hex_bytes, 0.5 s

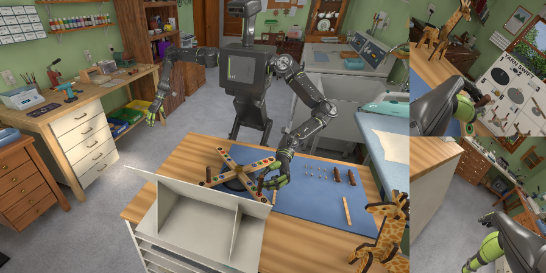R -315 640 1145, 0 100 0, -54 0 -84, 96, tips 15 -12 123, 21 106 124, 4 106 125, -13 107 122, -28 104 102. L 191 543 514, -89 27 -36, -38 -1 93, 13, tips 15 -31 125, 24 -59 126, 7 -59 126, -10 -43 57, -22 -42 52. Base. Camera 1503, -2 56 83, 100 3 0

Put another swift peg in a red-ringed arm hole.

8008008008008008000008008008008008008008008008008008008008008008007EE8067FE800800800FF27EC7F58038047EF80A800800800800800800800800800800800800
